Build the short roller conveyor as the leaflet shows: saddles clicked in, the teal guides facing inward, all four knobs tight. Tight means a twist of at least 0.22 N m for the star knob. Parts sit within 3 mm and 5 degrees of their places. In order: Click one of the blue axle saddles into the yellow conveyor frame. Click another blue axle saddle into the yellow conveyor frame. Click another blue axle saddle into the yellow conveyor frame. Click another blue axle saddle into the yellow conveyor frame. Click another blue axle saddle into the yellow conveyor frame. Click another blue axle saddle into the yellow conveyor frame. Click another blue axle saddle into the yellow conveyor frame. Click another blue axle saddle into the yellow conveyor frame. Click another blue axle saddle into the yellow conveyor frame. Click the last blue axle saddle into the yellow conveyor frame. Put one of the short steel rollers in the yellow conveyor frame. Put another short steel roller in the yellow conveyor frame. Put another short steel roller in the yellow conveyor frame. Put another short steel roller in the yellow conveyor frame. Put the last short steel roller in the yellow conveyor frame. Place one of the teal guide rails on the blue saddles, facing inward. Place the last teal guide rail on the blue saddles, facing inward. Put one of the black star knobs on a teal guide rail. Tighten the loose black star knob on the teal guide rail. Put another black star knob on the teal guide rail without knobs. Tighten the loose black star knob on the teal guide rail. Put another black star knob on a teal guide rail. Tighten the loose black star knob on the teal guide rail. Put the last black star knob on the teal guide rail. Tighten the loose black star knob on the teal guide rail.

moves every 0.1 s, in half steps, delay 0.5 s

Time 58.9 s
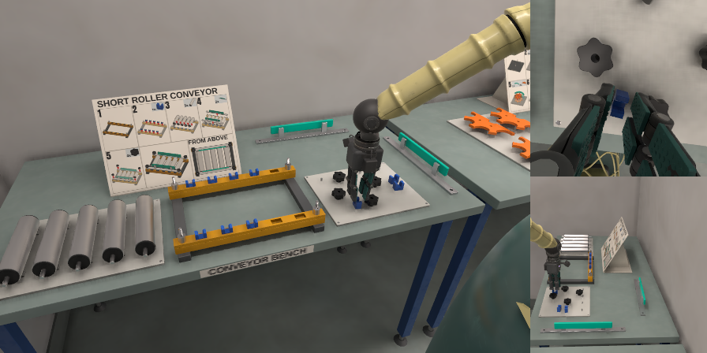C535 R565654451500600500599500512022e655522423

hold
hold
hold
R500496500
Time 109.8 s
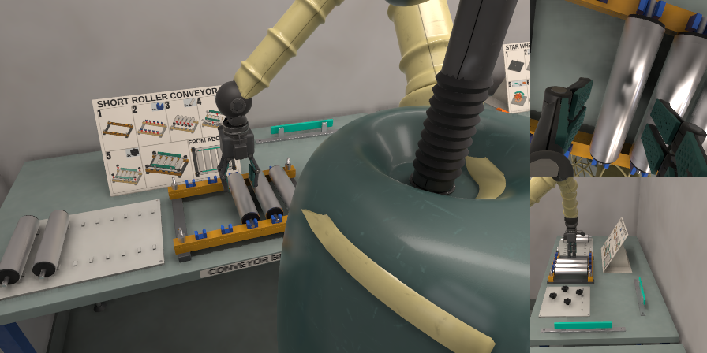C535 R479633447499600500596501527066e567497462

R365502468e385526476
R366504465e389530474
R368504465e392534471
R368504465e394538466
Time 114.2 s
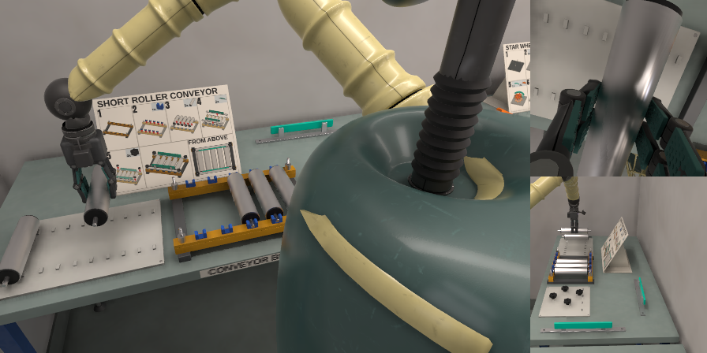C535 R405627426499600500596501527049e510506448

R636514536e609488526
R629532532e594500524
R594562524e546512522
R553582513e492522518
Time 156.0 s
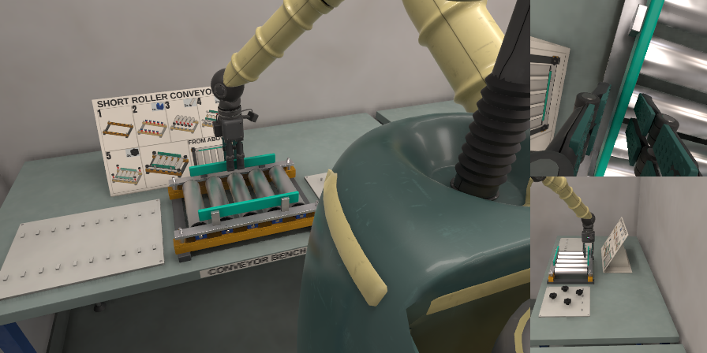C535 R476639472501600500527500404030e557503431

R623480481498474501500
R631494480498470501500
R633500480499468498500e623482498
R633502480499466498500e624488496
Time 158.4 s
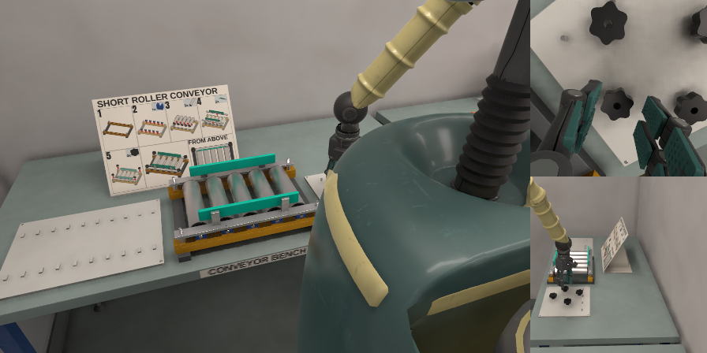C535 R554652462500600500583500445048e621497435

R497530497
R497528499
R499522498500498500500
R500514500500498500460
R500504500500500500460
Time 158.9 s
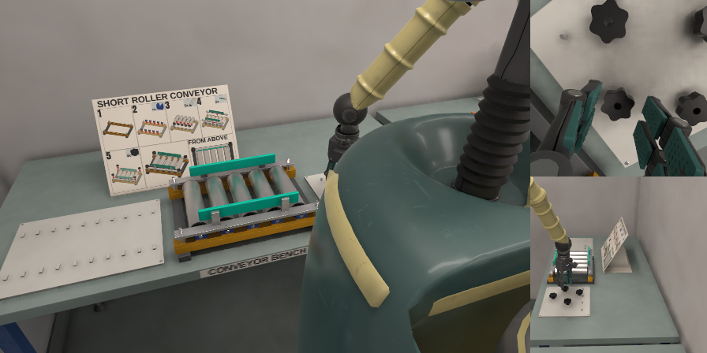C535 R554654461500600500583500445048e619498437

R500500500500500500460
R500498500500500500490
R498496501500500500490
R498474501500500500490
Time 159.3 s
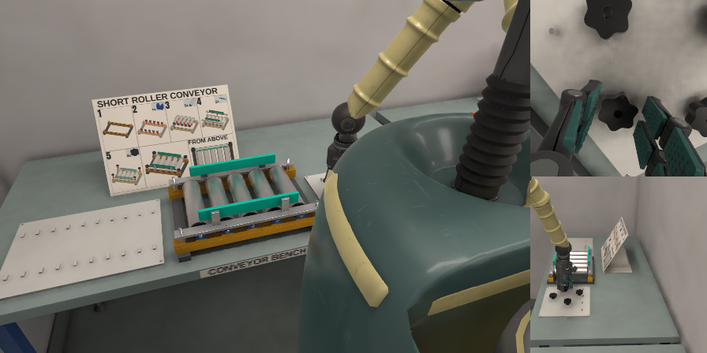C535 R554659461500600500584500445045e615500439

R497446499
R496412499502494499500e560470459
R492388501500486500500e573468450
R477374502498480501500e567470450
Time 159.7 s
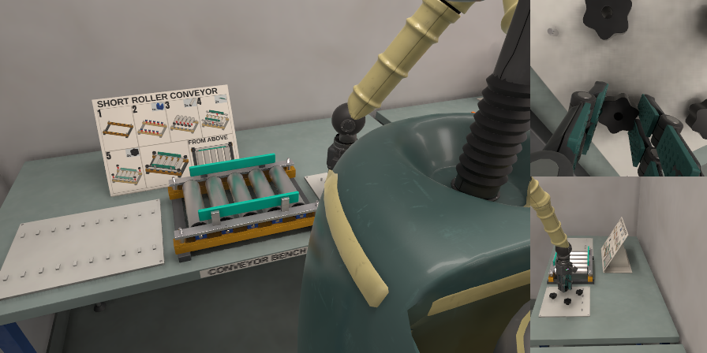C535 R554659461500600500584500445036e615500439

R460378502499476498500e545478460
R429398502499472498500e503488484
R401426504497470499500e462496507
R381462505498468501500e428506530
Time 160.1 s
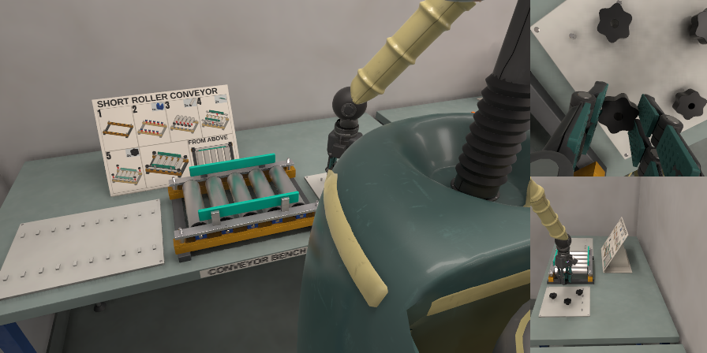C535 R553642462500600501586500450036e627494431

R369488507500466500500e409520543
R362498507501464502500e400528547
R362500507501464502500e399532545
R362500505501462502500
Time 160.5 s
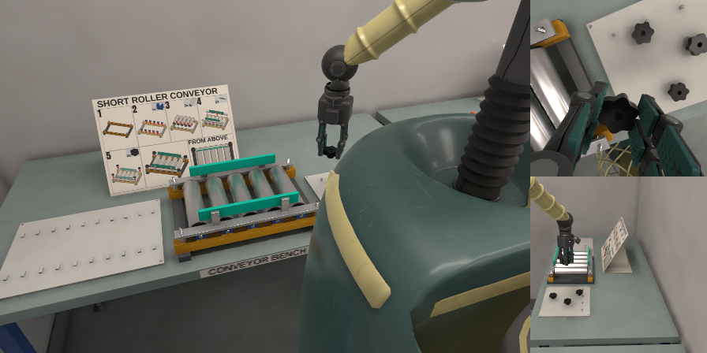C535 R539619462501600500595499468036e628490426

R361502504499462503500
R360502506499462503500
R362502507501464502500
R364502507501466502500
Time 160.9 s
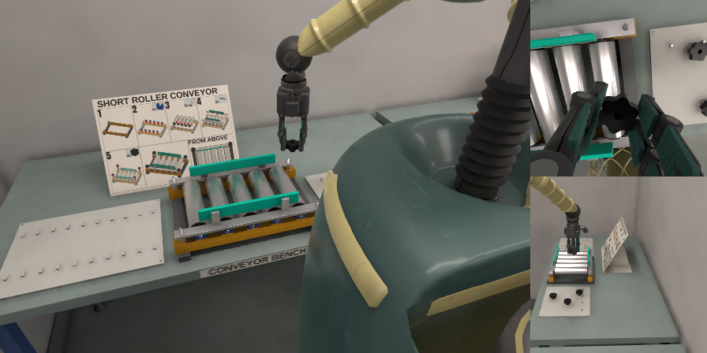C535 R511617463501600500600499493036e608495435

R363504505501466502500
R362506505501468502500e392558514
R362508505501470502500e390564508
R364516507503474501500e387568500
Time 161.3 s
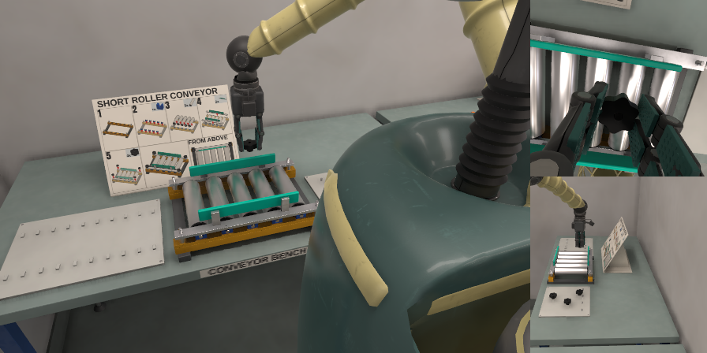C535 R481617464501600500598499521036e585504441

R372530506503478501500
R407562502501482502500
R448590498501490502500
R480584499501496504500
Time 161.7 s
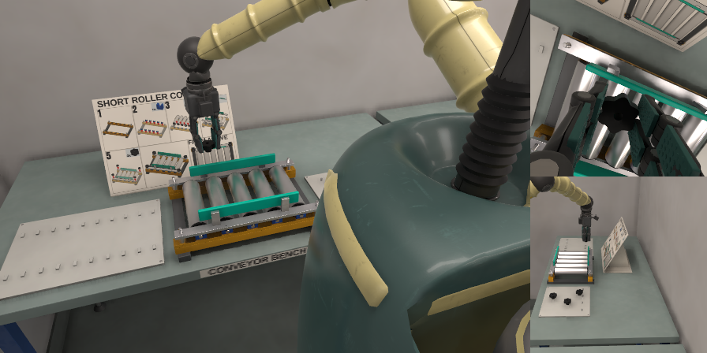C535 R452618464501600499590499544036e561516443

R497558499
R501530497
R499512498
hold
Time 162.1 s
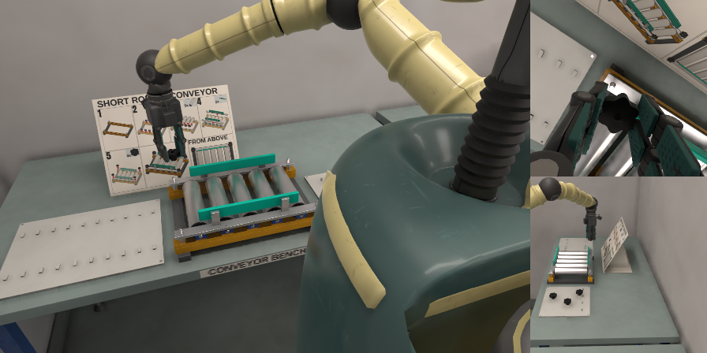C535 R432630464501600500584499555036e542531443

hold
hold
R502500499
hold
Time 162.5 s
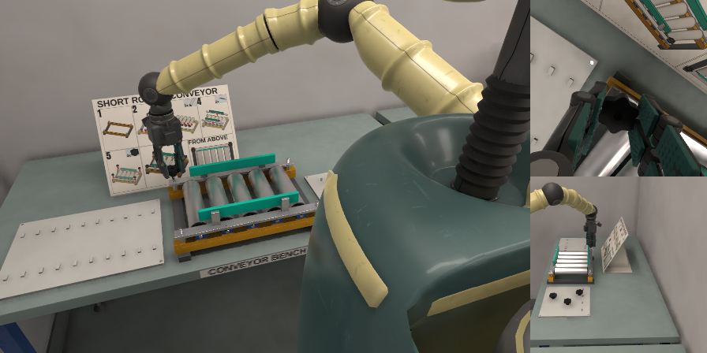C535 R431638464500600500583500555036e540534444

R502500495
hold
R501502496
R497506499
R497512499
R500510500
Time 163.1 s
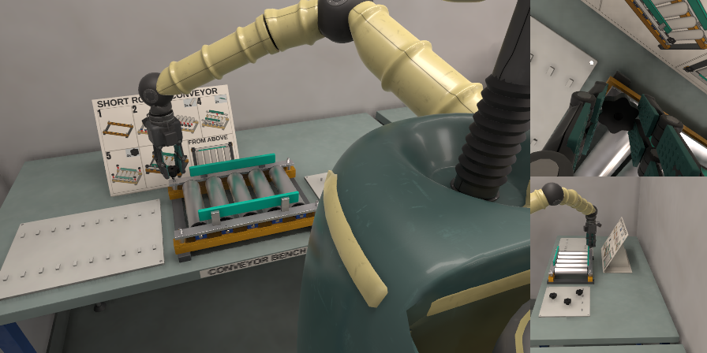C535 R432638464500600500583500555036e541534444

hold
R500500500
hold
hold
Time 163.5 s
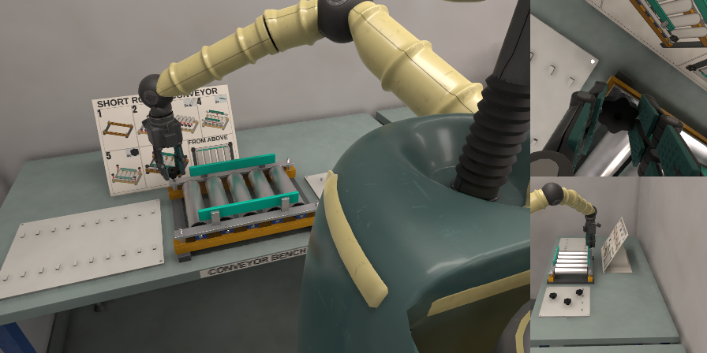C535 R431640463500600500583500555036e540535444

R502504499
R502508499
R500510500
R502508499500506500500
R502506499500538500500e494494494
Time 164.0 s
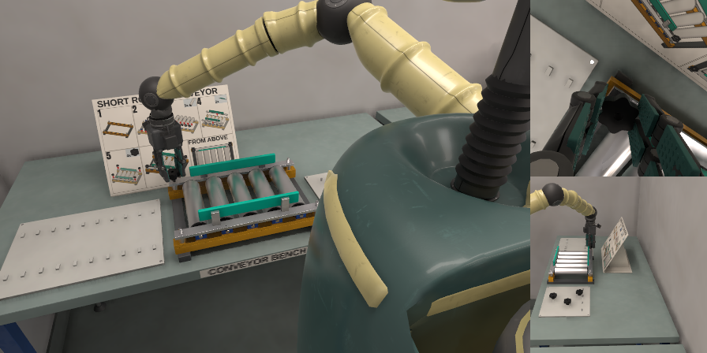C535 R431640464500600500583500555036e540535444

R503506501499574498500
R504506501499598498500
R504506499500608500500
R504506499499612498500e473470465
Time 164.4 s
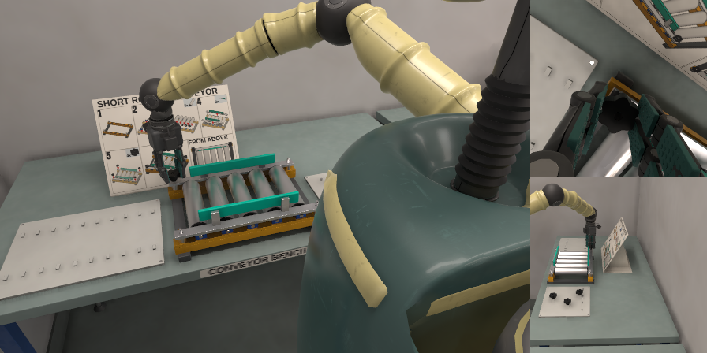C535 R431641464499600500584500554036e540535444

R504506499499612498500
R504506499499612498500
R504506499499610498500
R504506499501604497500
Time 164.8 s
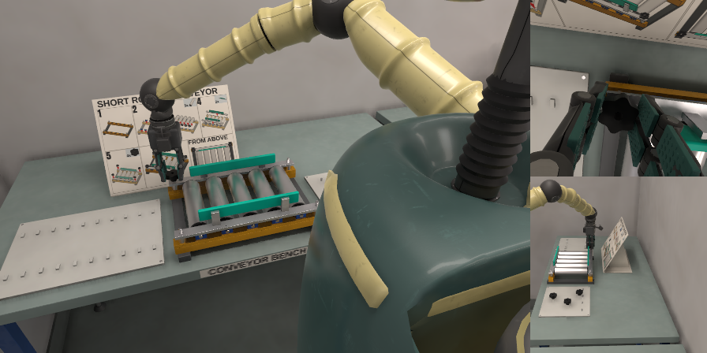C535 R431642463499600500600501490036e536529438

R504506499501596497500e469484462
R504506499499592498500e485494482
R504506499499590498500e490498489
R504506499499590498500e494502496
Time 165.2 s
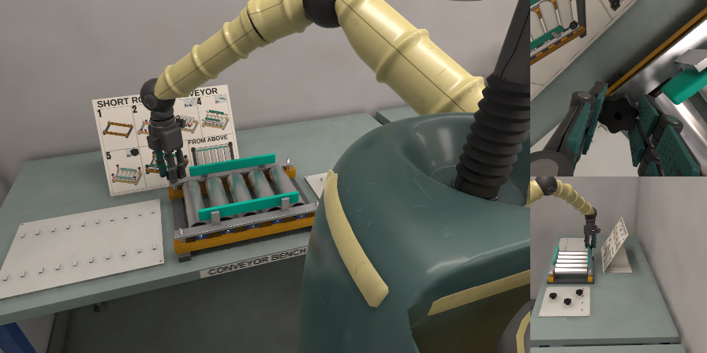C535 R432642463499600500560500420036e530523430

R502506499499590498500e499506503
R502506499499590498500e503506508
R501506497499590498500e498502501
R501506497499590498500e497502499
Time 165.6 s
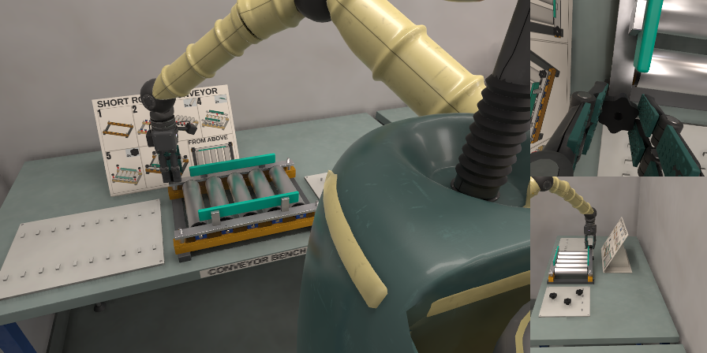C535 R432642463499600500495500400036e526520424

R501506497500590500500e501504502
R501506497498590501500e497502499
R501506497498590501500e495502498
R501506497500590500500e501504504
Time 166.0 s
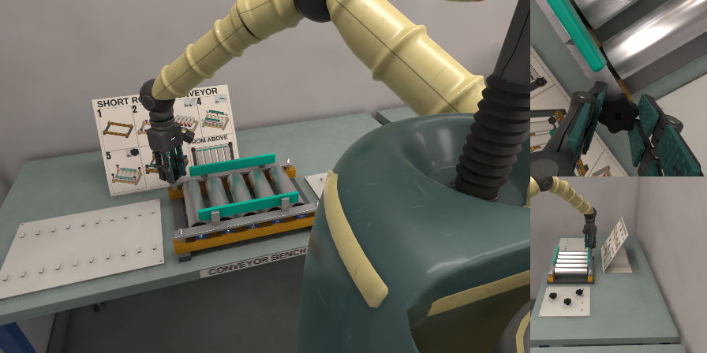C535 R431642463500600501434500425036e526520424

R501506497498590501500e506508511
R501506497498590501500e499502503
R501506497500590500500e496502499
R501506497500590500500e502504506
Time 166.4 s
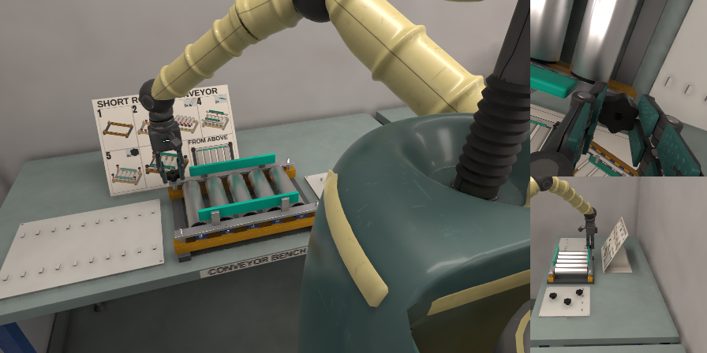C535 R431642463500600501402500483036e525520423

R501506497498590501500e505506509
R501506497500592500500e498502501
R501506497500572500514e497502499
R501506497500536500512
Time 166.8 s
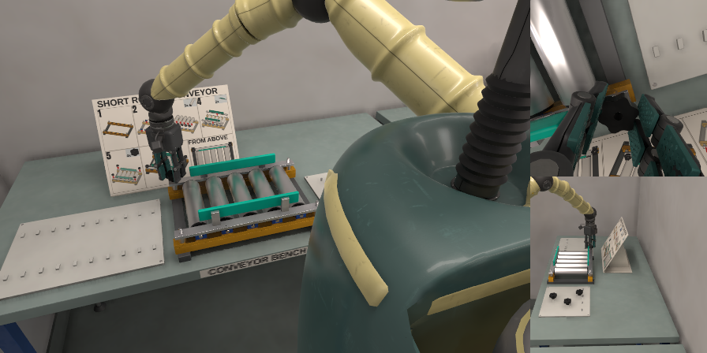C535 R431642463500600501412500548036e525520424

hold
hold
hold
hold
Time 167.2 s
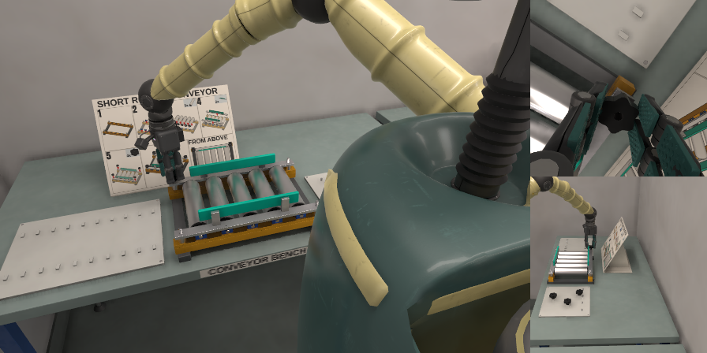C535 R431642463500600500456500590041e525521424

hold
R500500500500462500500e530522542
R500498500500422500500
R502498506498402501500e541532553
R501498502498396501500
R500500500500392500500e533534543
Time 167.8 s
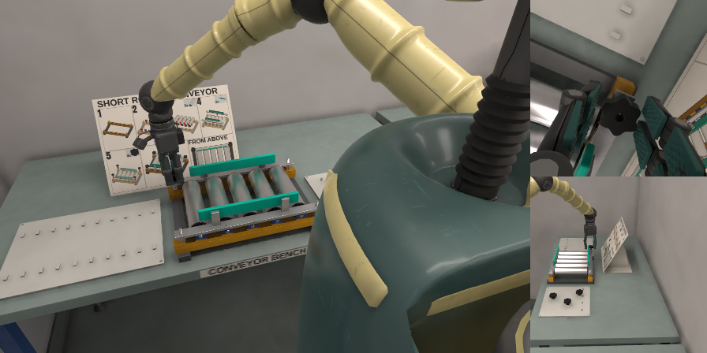C535 R431643463500600500460500592048e525521424

R500500500500390500500
R501500502500390500500e528536537
R500500500500392500500
R502500499500392500500e524536532
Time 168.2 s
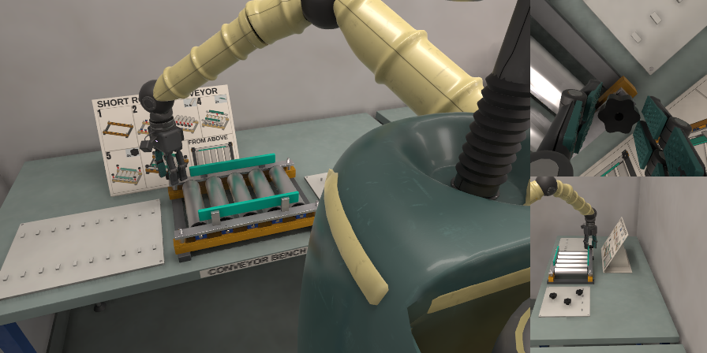C535 R431642463500600500416500555048e533527435

R500498500500392500500
R500500500500398500500
R499500498500404500500
R499502498499404498500
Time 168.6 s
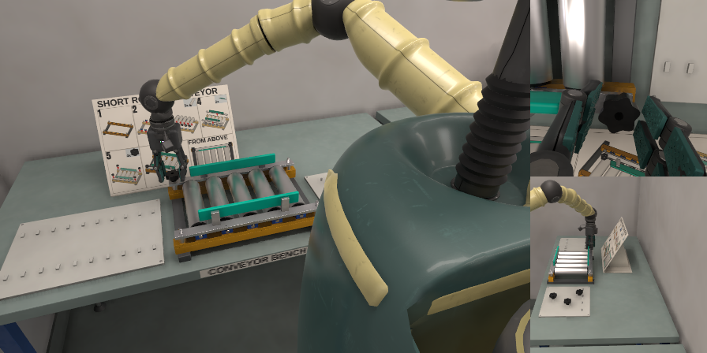C535 R431642464500600500403500476048e539535443

R500500500500398500500
R500500500500394500500e518532521
R502500499500394500500
R500500500500396500500e511532517
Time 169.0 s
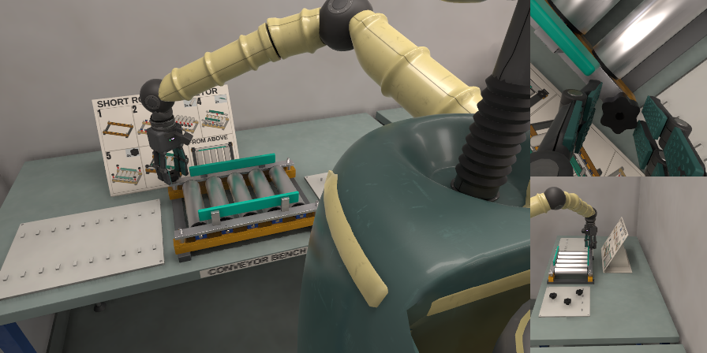C535 R432642464500600500449500414048e543541448

R498500501500396500500
R500500500500396500500e509530514
R500500500500396500500
R500500500500396500500e509528512
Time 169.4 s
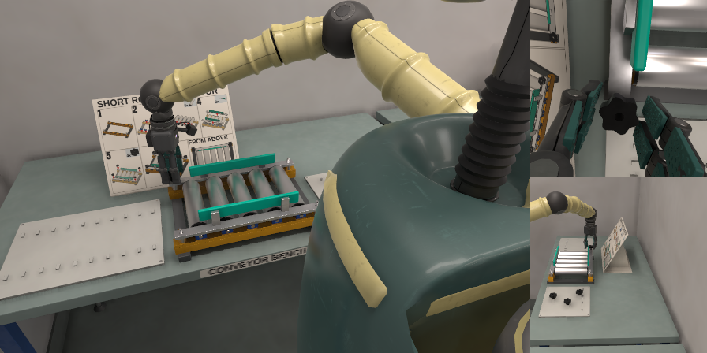C535 R432642463500600500523500403048e546547452

R500500500500396500500
R500500500500396500500e508526510
R500500500500396500500
R500500500500396500500e503524508
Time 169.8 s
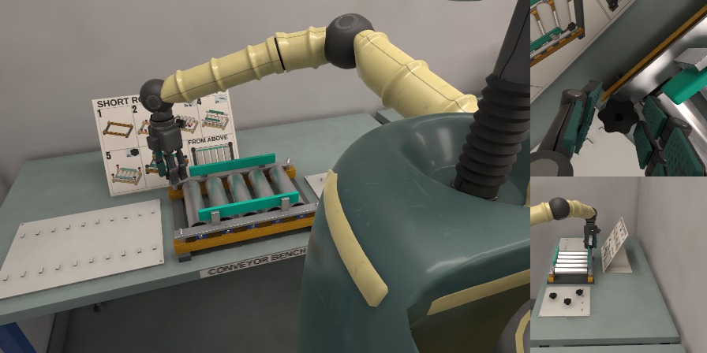C535 R432642463500600500585500448048e547553455

R499498498500402500500
R501500497500416500460e502518506
R500500500500452500460
R500500500500484500460
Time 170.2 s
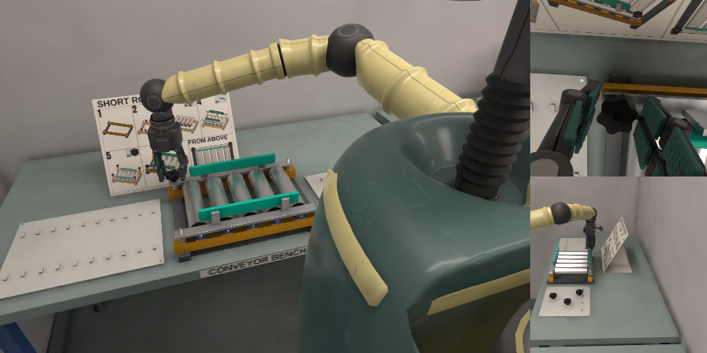C535 R432642464500600500597500524048e549559457

R501500502500498500463
R503500503500510500500
R503500503502542499500e504492499
R503500503500576500500
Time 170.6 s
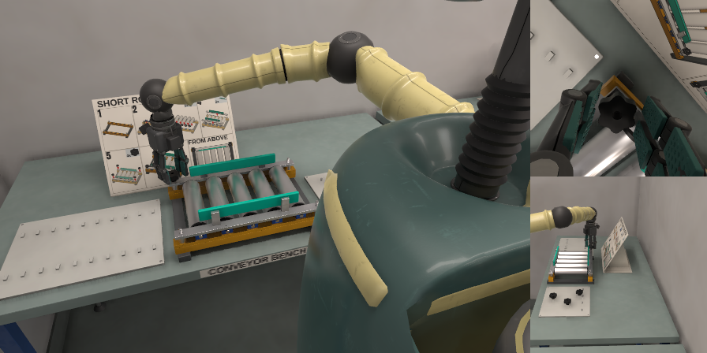C535 R432642464500600500562500579043e550562458

R503500503500596500500e489446483
R503500501502606499500
R503500501501608497500e488460483
R503500501499606498500
